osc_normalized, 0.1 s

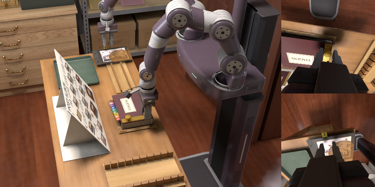R 376 -514 925, 0 1 -100, -100 5 0, 28. L 369 85 931, 0 1 -100, 9 100 0, 33. Base. Camera 842 1343 2129, -26 -73 -63, -95 32 2

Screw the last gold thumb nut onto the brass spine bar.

[0.000, 0.000, 0.000, 0.000, 0.000, 0.000, 0.41, 0.000, 0.000, 0.000, 0.000, 0.000, 0.264, 0.29, 0.000, 0.000, 0.000]
